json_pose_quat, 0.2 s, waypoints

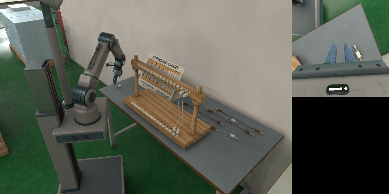R 223 516 95, -28 -6 -96, -17 99 -1, 20. Base. Camera 285 -1073 977, 11 83 -55, 99 -13 0
{"arm": {"position": [0.223, 0.516, 0.095], "rotation": [0.142, 0.084, -0.986, 0.017], "gripper": 0.020}, "base": [0.000, 0.000, 0.000]}

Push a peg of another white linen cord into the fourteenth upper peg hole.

{"arm": {"position": [0.235, 0.552, 0.087], "rotation": [0.146, 0.161, -0.976, 0.026]}}
